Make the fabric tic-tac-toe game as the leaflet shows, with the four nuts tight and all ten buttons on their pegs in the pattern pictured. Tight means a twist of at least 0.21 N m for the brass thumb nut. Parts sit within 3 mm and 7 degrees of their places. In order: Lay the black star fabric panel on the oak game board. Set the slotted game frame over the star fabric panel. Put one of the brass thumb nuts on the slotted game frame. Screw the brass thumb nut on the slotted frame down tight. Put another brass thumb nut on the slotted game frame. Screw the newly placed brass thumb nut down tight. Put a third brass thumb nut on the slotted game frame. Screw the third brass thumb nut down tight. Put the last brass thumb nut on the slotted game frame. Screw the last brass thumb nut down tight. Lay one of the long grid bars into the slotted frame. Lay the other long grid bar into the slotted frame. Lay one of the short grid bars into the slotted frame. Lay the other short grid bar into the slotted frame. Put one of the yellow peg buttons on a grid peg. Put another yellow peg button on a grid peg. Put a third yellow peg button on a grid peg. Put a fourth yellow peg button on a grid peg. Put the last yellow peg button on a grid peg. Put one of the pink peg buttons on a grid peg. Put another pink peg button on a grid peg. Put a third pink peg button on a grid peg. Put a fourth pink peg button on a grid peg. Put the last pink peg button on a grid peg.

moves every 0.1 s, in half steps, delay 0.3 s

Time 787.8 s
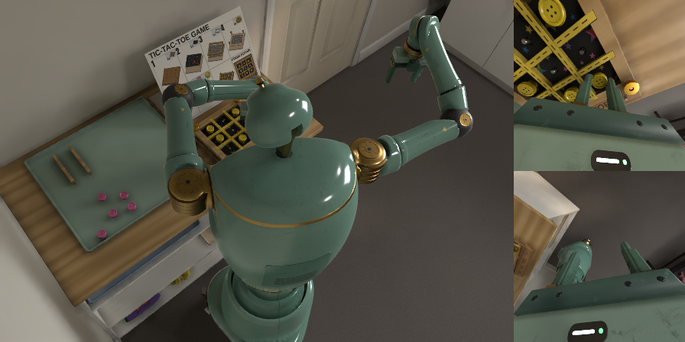C558 R632778517500600501600500506075e655756457 L513837506501600500600499498026e453759472

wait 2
L498490498
L498478498
L498470500
L496466500
L481470494
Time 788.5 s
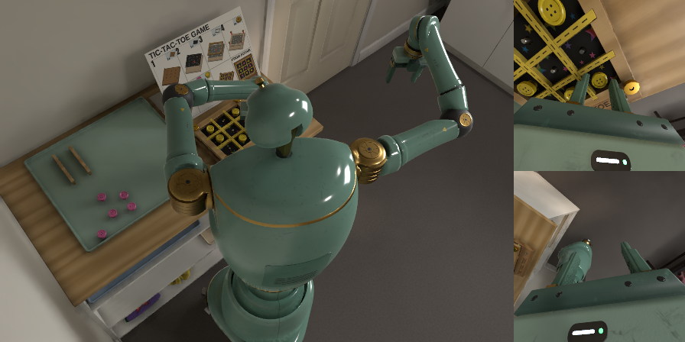C558 R632778517500600501600500506075e656756457 L513836506501600500600499498036e453758472

L459474485500498500504
L436484478500496500500
L418492474
L407500471498496502497
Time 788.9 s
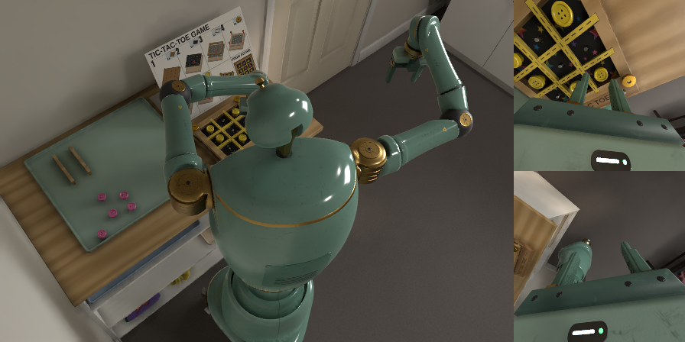C558 R632778517500600501600500506075e656756457 L512830505501600501600499498036e450754471

L401504468
L399504464
L400500460500496500500
L402498460
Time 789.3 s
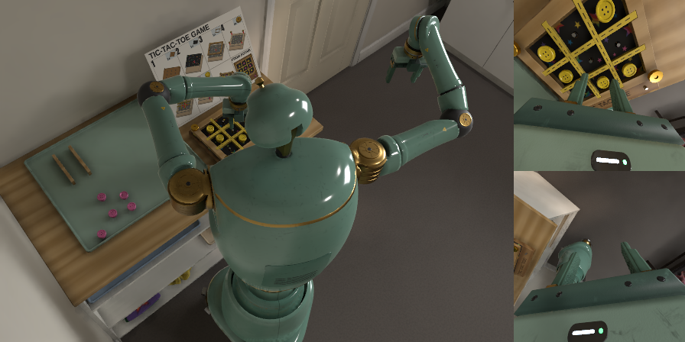C558 R632778517500600501600500506075e656756457 L496828500501600501600499501037e435751466

L404498461
L406498463498496502505
L406498463498496502503
L406502461500496502500
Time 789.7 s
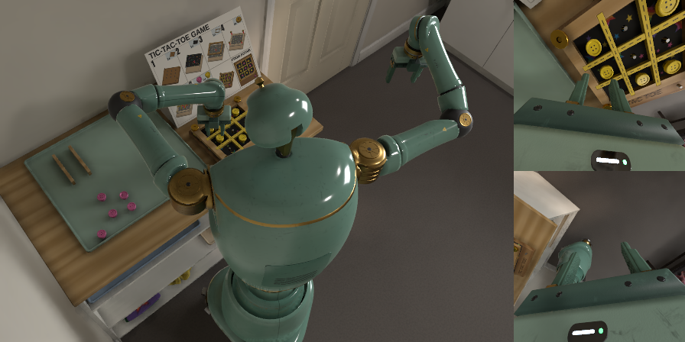C558 R631778517500600501600500506075e656756457 L475828492501600501600499503037e417750454

L406506459
L407506455498496502500
L407504449
L412502443500496500500
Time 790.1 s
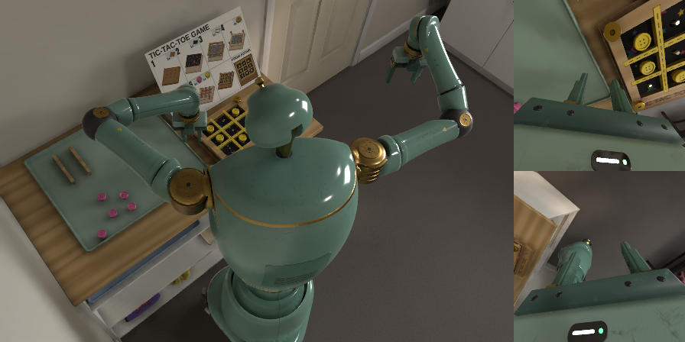C558 R632778517500600501600500506075e656756457 L456828484501600501600499505040e403751439

L414500440500496500500
L419504434498496502500
L424508429498496502500
L426508425500496502500
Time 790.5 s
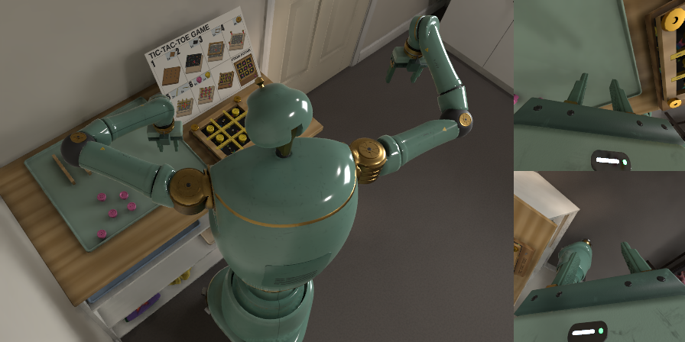C558 R632778517500600501600500506075e656756457 L436829474501600501600499508040e393754419

L431506421500496502500
L434508424
L436508428498496502500
L439506436
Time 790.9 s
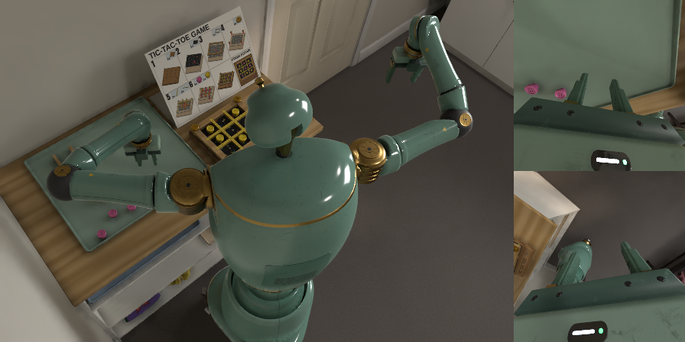C558 R632778517500600501600500506075e656756457 L420830459501600501599499511040e389758395

L446508443500496500500e523522426
L465518458e518520450
L481528472e511514473
L496532483
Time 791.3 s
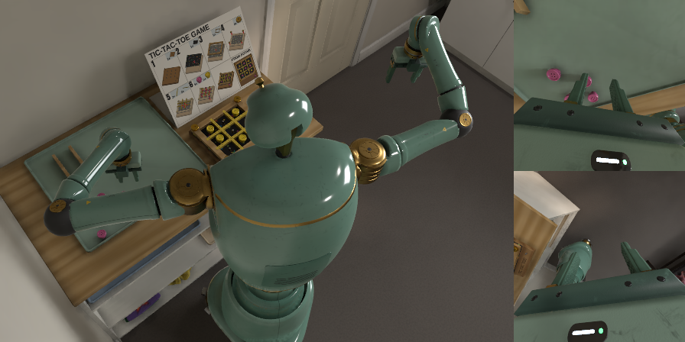C558 R632778517500600501600500506075e656756457 L407831444500600500599500513040e392762375

L503532490
L504526496
L502520498
L502516500
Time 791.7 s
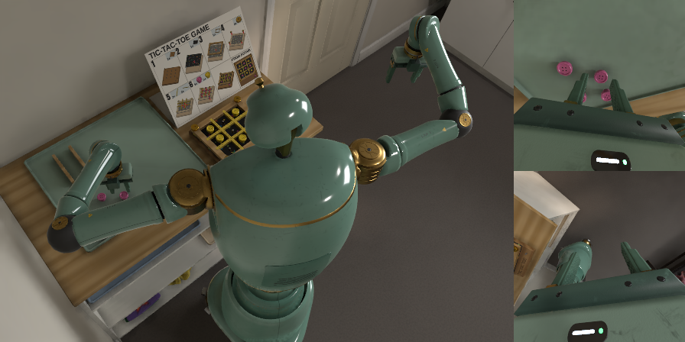C558 R632778517500600501600500506075e655756457 L402837437501600501599499514040e395765367

L502514500
L500508500
hold
L500500498
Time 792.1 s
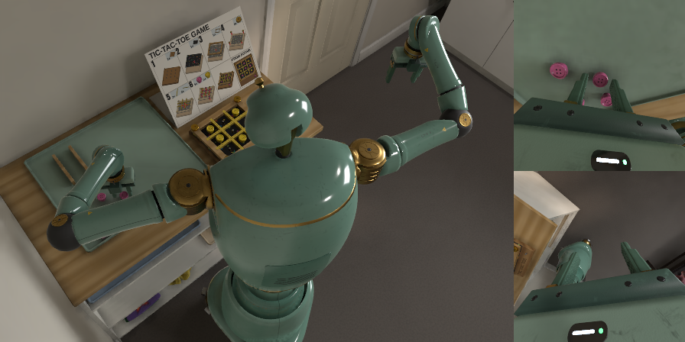C558 R631778517500600501600500506075e655756457 L403842437500600500599500514040e394765368

hold
hold
hold
hold
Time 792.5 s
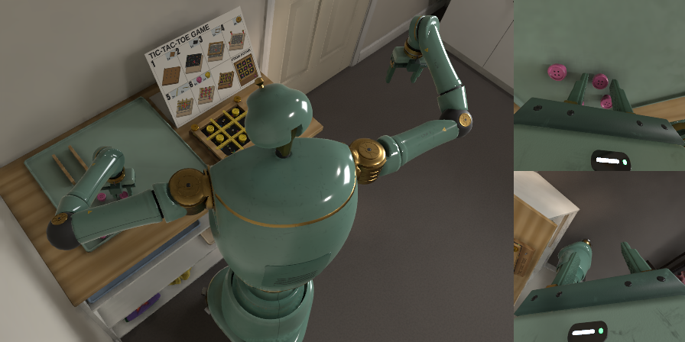C558 R631778517500600501600500506075e655756457 L403843437500600501599500514040e394765369

hold
L500500500500498500494
hold
L500500500500500500494
hold
L500498500500500500494
hold
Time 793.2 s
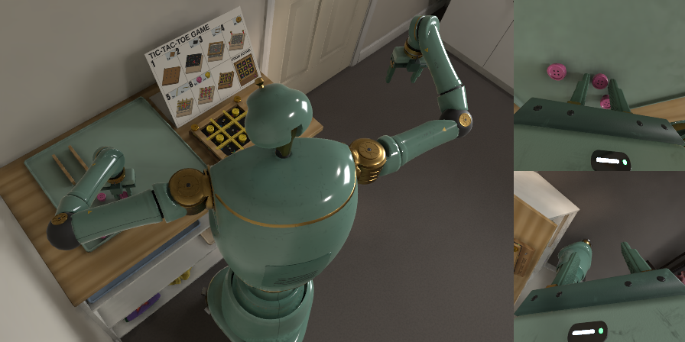C558 R631778517500600501600500506075e655756457 L403843437500600501599500515034e394765369

hold
hold
L502500498500500500494
hold
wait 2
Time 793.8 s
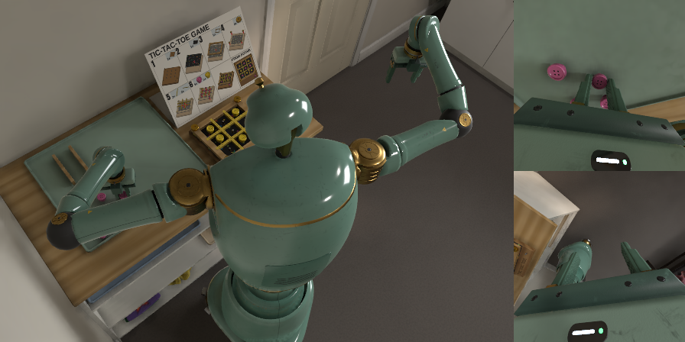C558 R631778517500600501600500506075e655756457 L403843437500600500599500515027e394765369

L500490500
L502480498
L502474498
L502470498
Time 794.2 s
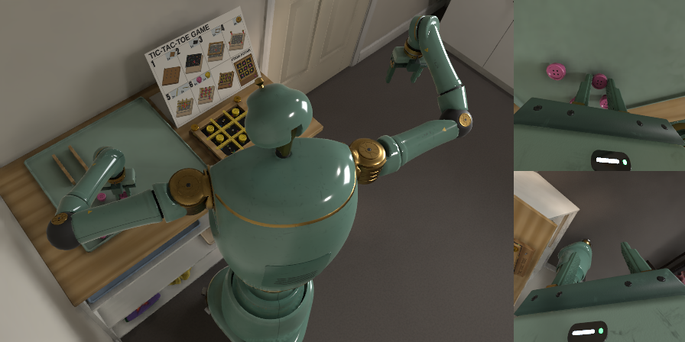C558 R631778517500600501600500506075e655756457 L403843437500600500599500515026e394765369

L502458502500498500500
L503450508500496500500
L511454529498492500500
L522466553498488500500
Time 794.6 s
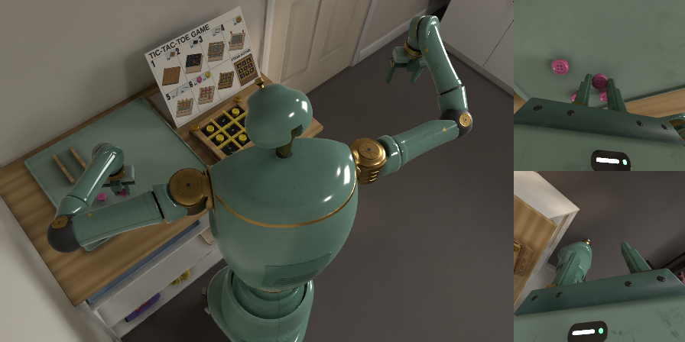C558 R631778517500600501600500506075e655756457 L403837437500600501599500515026e395765367

L536480573500484500500
L545488582500482500500
L552496587500482500500
L558500585502482500500e493474614
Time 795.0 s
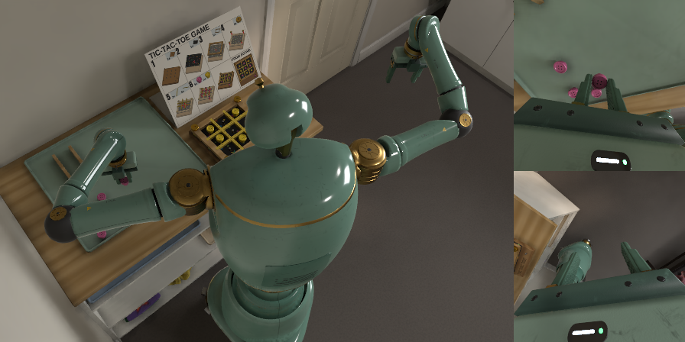C558 R631778517500600501600500506075e655756457 L407828445500600500598500522026e392763373

L563500580502482500500
L568496576502482500500
L574496569502484498500
L581496564502486498500
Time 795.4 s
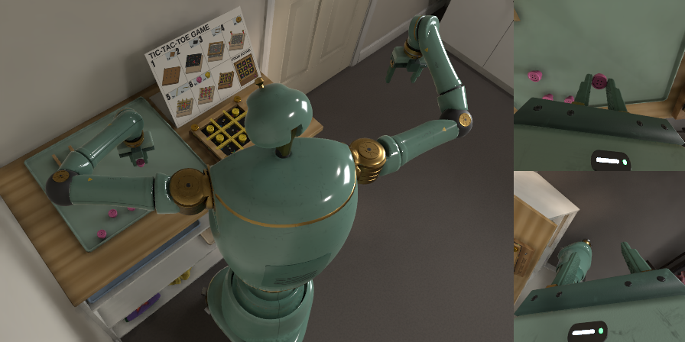C558 R631778517500600501600500506075e655756457 L418828463500600500594501535026e389758395

L586498560502486500500
L588500561502486500500
L584498560502486498500
L580496558500484498500
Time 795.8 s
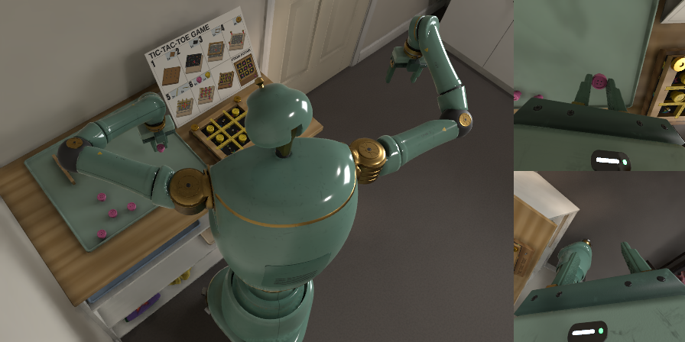C558 R631778517500600501600500506075e655756457 L434827477500600500589500546026e392754418

L580496558500486500500
L584496558502488500500
L584496558502488498500
L582494558502490498500
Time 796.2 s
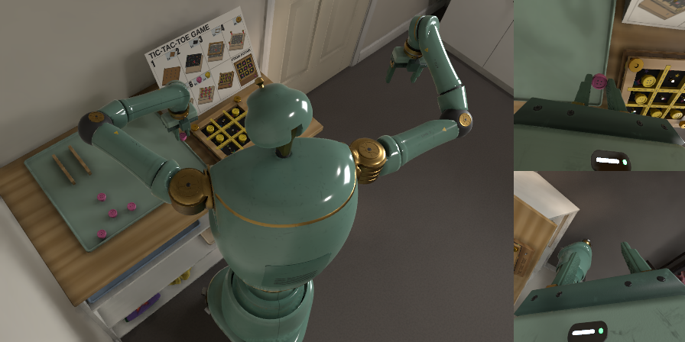C558 R631778517500600501600500506075e655756457 L451827490500600499583501555026e402751438

L578496555502492500500
L572500555502492500500
L561500547502492498500
L548498536502494498500
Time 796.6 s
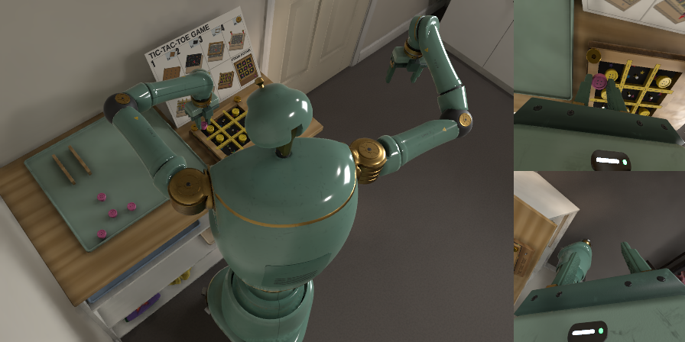C558 R631778517500600501600500506075e655756457 L469826503500600500579501562026e416750454

L531502526502496500500
L518508518502496500500
L509514511
L504516504
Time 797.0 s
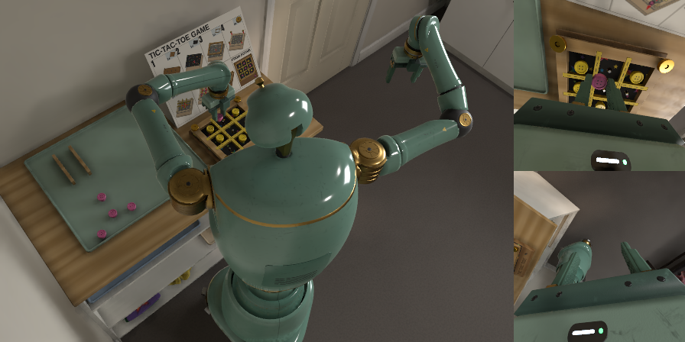C558 R632778517500600501600500506075e655756457 L481827512500600500575500566026e429751463

L502518502
L500518502
L500516502
L500514500
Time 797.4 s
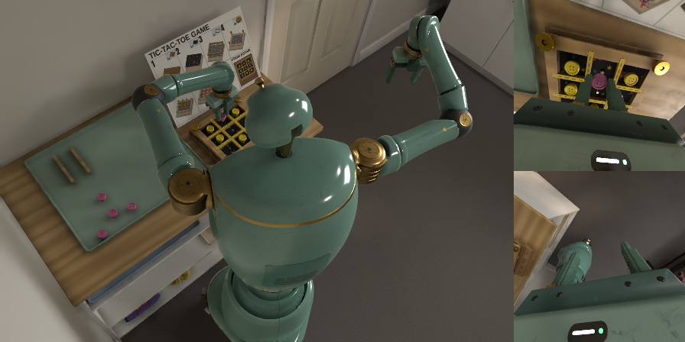C558 R632778517500600501600500506075e655756457 L483830514500600500574500567026e433753465

hold
hold
hold
hold
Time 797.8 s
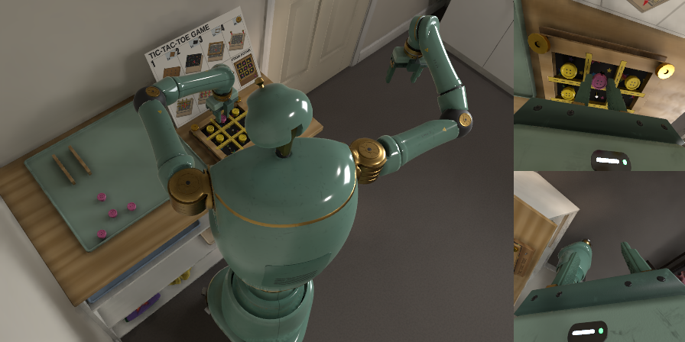C558 R632778517500600501600500506075e655756457 L483833514500600500574500567026e434756466

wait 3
L500500500
L502502502
L504502504
L504500504
L504500502
L502502500
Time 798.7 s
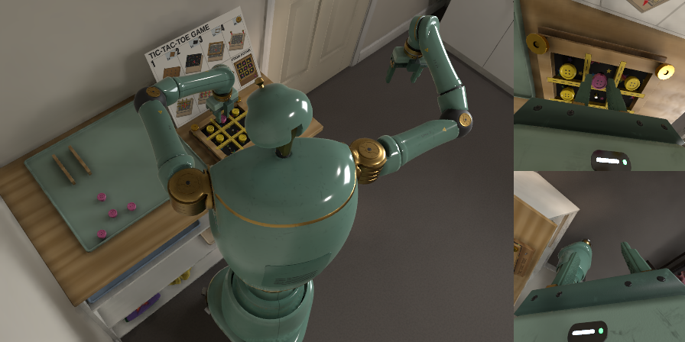C558 R632778517500600501600500506075e655756457 L483834515500600500574500567026e434756466

L500504500
L500504500
L500504500
L500504500
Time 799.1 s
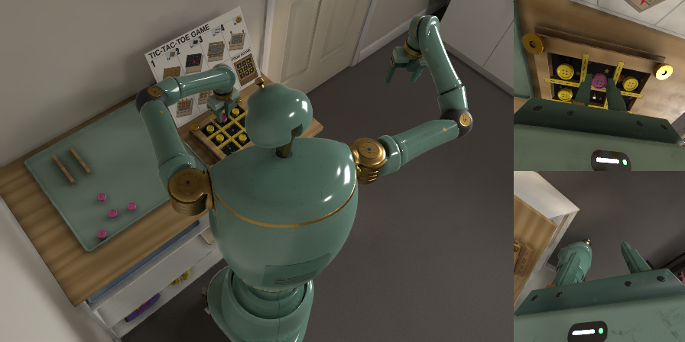C558 R632778517500600501600500506075e655756457 L484834516500600501574500567026e435757467

L500504500
L500506500
L500504500
L500502500
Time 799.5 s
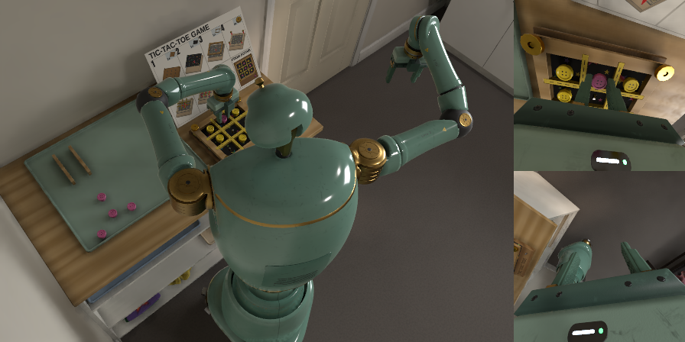C558 R632778517500600501600500506075e655756457 L484835516500600500574500567026e435757467

L500502500
L498504500
L500504500
L500502500
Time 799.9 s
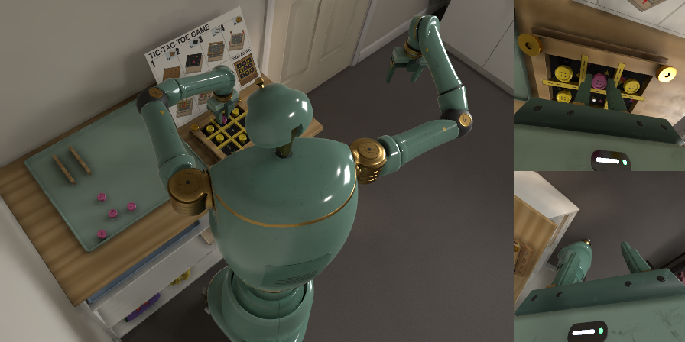C558 R632778517500600501600500506075e655756457 L484836516500600500574500567026e435758467

L500502500
L500504500
L500504500
L500500500
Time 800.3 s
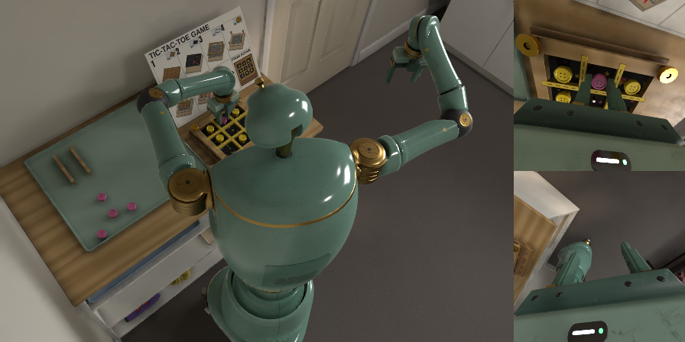C558 R632778517500600501600500506075e655756457 L484837516500600500574500567026e435758467

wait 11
L500500500500500500515
L500500500500500500510
hold
hold
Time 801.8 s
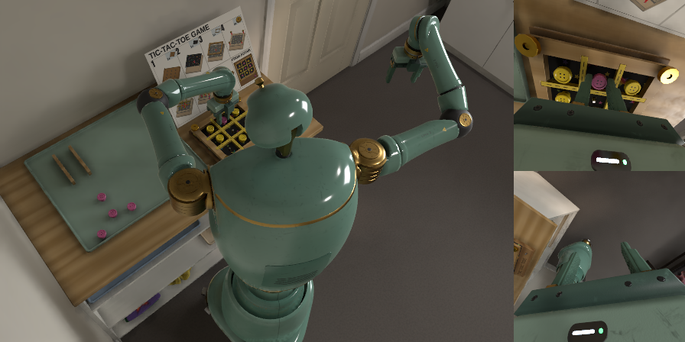C558 R632778517500600501600500506075e655756457 L484837516500600500574500567026e435759467

hold
hold
L500498500
L500494500
L500486498
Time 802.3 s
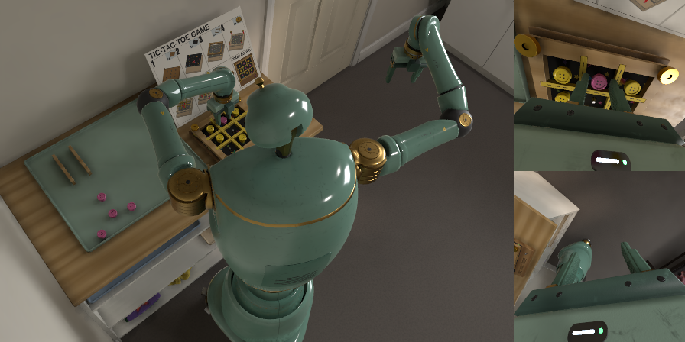C558 R632778517500600501600500506075e655756457 L484837516500600500574500567036e436759467

L498478498
L498470498500502500500
L493468495500504500500
L479468488500506500500
L461474475500508500504
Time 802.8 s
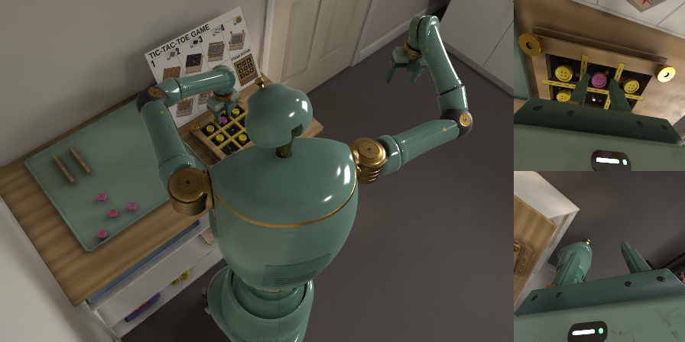C558 R632778517500600501600500506075e655756457 L483835516500600500574500567036e435757467

L442486463500508500500
L428496457498508500500
L419500452498510500500
L417498448498510500500
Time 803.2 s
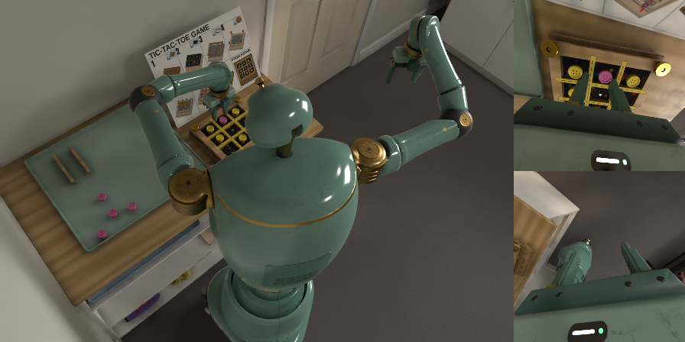C558 R632778517500600501600500506075e655756457 L479828513500600501577500564041e430753464

L417496448500510500500
L416498446500510500500
L412500443498510502500
L410502439498510502500
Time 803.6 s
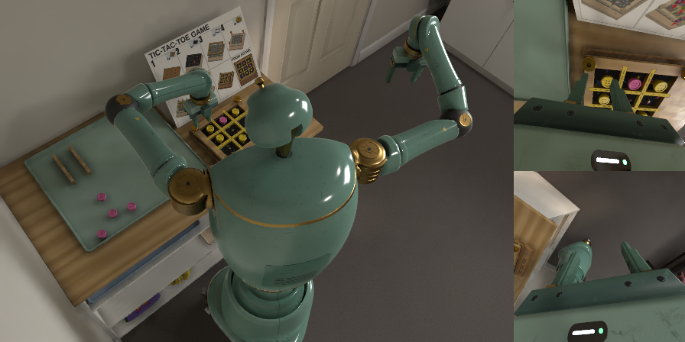C558 R632778517500600501600500506075e655756457 L463828503500600501581500558040e415752453

L412500441498510500500
L416498442498510500500
L420498440500510502500
L421500436500510502500
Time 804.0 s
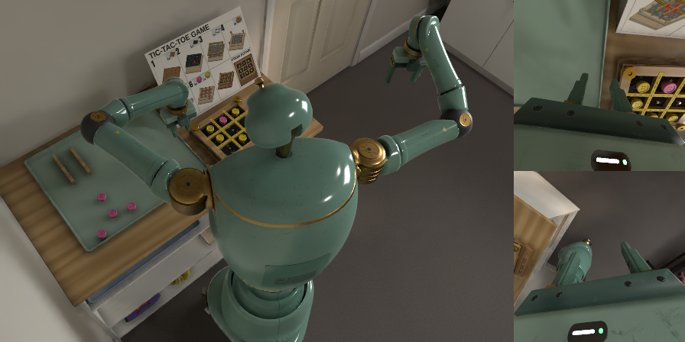C558 R632778517500600501600500506075e655756457 L445828492500600501585500552040e401753437

L421502434498510500500
L421506432498510500500
L425510433498508502500
L427510433500508502500
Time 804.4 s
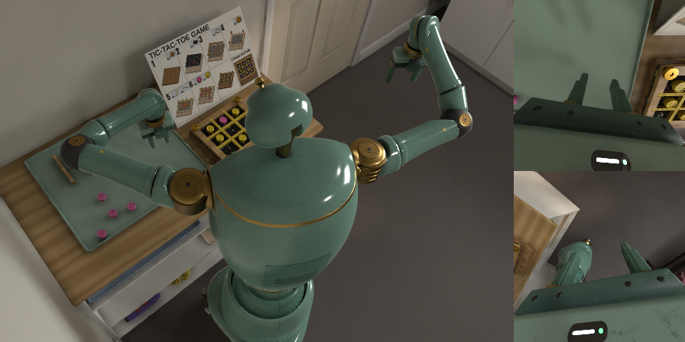C558 R632778517500600501600500506075e656756457 L428827479500600501589500545040e392755418

L429508433500508500500
L430504431498508500500
L430502427498508502500
L432502426500508502500
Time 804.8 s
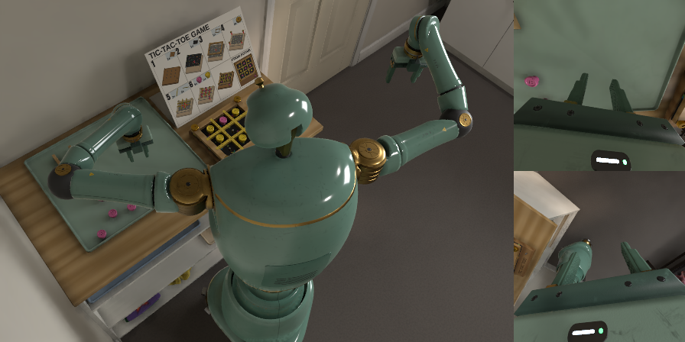C558 R632778517500600501600500506075e655756457 L412829465500600501592500539040e389759398

L436502426500508500500
L440504431498508500500e520516430
L447508439498508502500e519516442
L457516453500506502500e515512457
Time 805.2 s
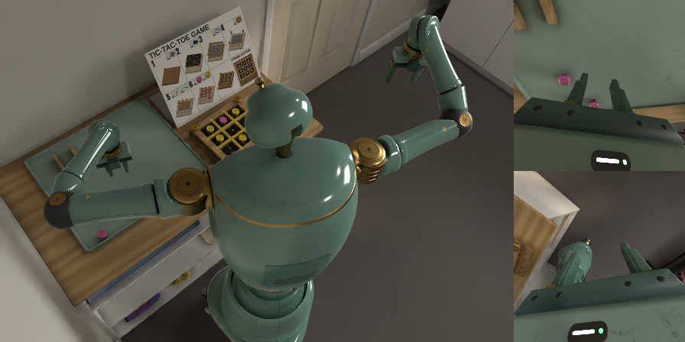C558 R631778517500600501600500506075e655756457 L398830450500600501594500533040e391761378

Re498500500 L471526468500504500500e509506477
L486534482
L495534495500502502500
L498530500
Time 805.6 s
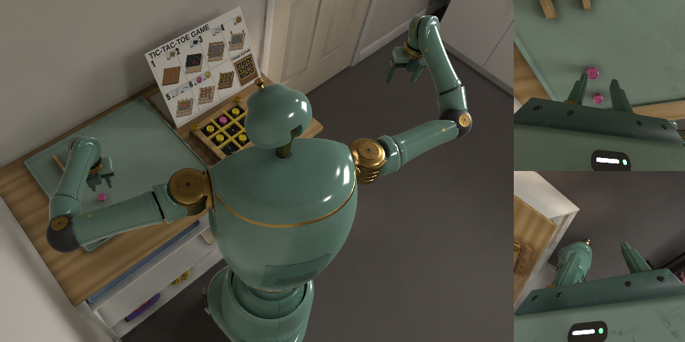C558 R631778517500600501600500506075e655756457 L387832437500600500596500528040e395764366

L500524498
L498518498500500500500
L500516498
L500512500
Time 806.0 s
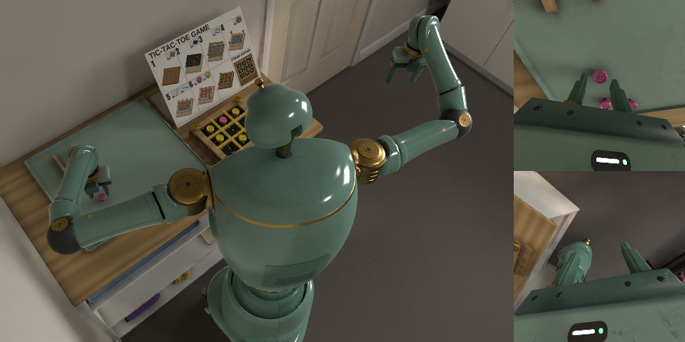C558 R631778517500600501600500506075e655757457 L385839435500600500596500526040e395764366

hold
hold
hold
hold
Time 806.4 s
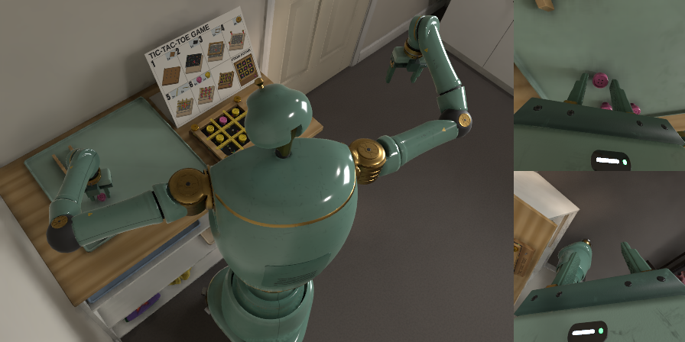C558 R631778517500600501600500506075e655757457 L385843434500600500596500526040e395764367

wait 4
L502498500500500500494
hold
L502500500500500500494
hold
L500500500500500500494
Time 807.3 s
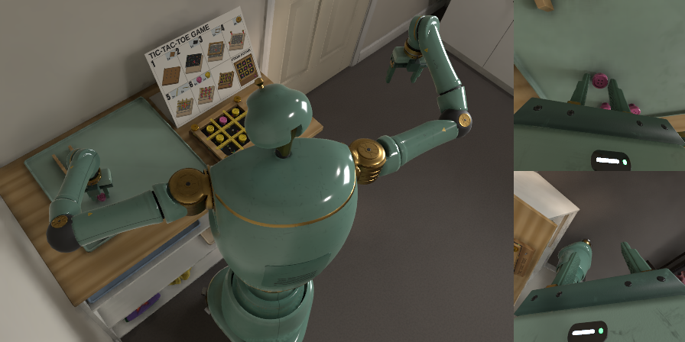C558 R631778517500600501600500506075e655757457 L385843435500600500596500527034e395764367

hold
hold
hold
L500498498500500500494
hold
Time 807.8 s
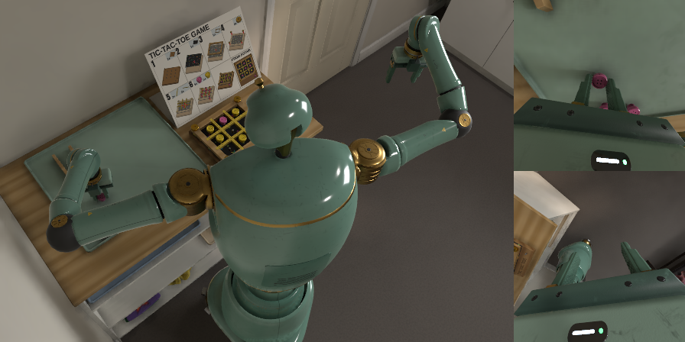C558 R631778517500600501600500506075e655757457 L385843435500600500596500527026e394764367

hold
L500500500
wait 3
L498490498
L498482498
L500476498
L502474498
L502462500500498500500
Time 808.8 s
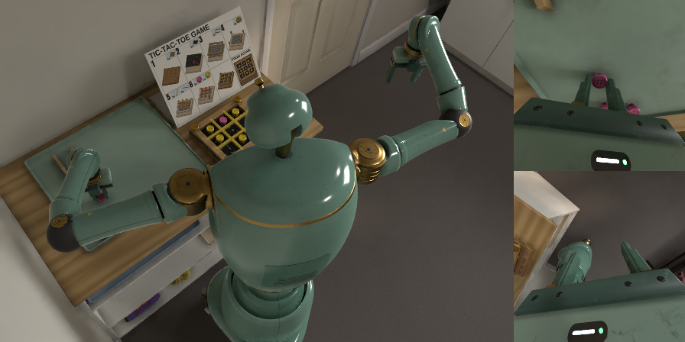C558 R631778517500600501600500506075e655757457 L385842435500600500596500527026e395764367

L505452505e503502494
L520452520500494500500e497502510
L538462541500492500500
L554478557500490500500
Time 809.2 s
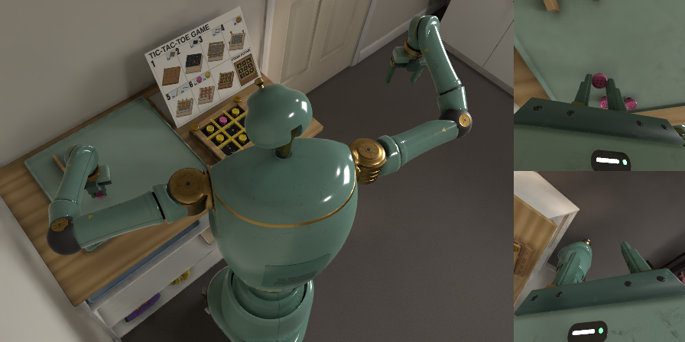C558 R631778517500600501600500506075e655757457 L385836434500600500596500527026e395764365

L565490564500490498500
L569496568500490498500
L570498571500490500500
L574498571500490500500e487482593
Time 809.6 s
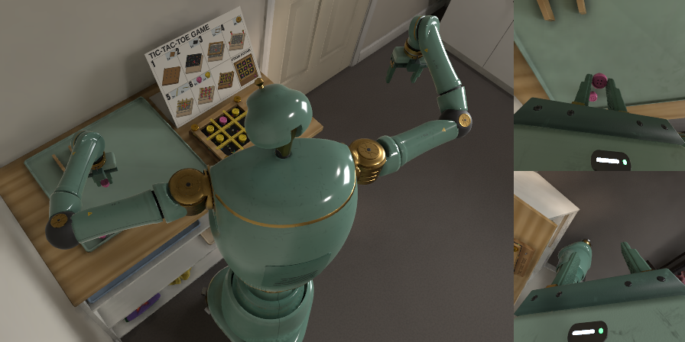C558 R631778517500600501600500506075e655757457 L392828442499600500595501532026e393763370

L576496571502490500500e493480596
L577496567502490498500
L577498561500490498500
L582494560500492498500
